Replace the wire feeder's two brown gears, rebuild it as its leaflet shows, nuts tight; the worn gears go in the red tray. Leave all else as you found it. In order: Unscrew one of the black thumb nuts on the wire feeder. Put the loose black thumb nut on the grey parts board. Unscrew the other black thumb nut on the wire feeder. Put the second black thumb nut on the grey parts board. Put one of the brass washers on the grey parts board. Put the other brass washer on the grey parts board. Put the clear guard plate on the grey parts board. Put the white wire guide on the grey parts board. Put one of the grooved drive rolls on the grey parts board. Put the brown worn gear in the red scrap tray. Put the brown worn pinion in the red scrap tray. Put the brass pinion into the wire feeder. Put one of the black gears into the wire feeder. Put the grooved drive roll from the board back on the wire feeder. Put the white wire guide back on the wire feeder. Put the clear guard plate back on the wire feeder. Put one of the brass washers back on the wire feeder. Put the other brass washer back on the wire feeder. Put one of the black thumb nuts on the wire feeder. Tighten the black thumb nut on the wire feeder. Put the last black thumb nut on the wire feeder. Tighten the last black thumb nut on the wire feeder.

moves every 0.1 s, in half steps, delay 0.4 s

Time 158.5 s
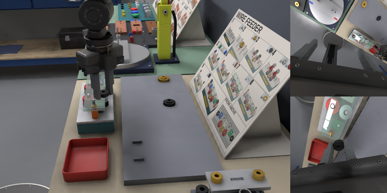C528 R473600435500600501579500562028e469508379 L456519528500600500539500408110e401432564

R532508499500536500500
R537520502500534500500
R540538505499532498500
R538550506499528498500
R534558505499522498500
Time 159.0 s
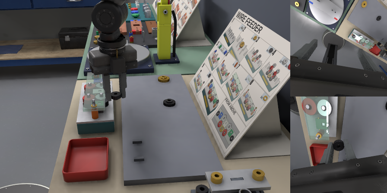C528 R481602435500600501594500534028e470509380 L456519528500600500539500408110e401432564

R520562501502514499500
R506562500
R499548498
R498530501
R499512503
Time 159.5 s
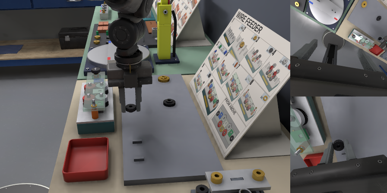C528 R490615436500600500599500512028e473516386 L456519528500600500539500408110e401432564

hold
R500500500
hold
hold
hold
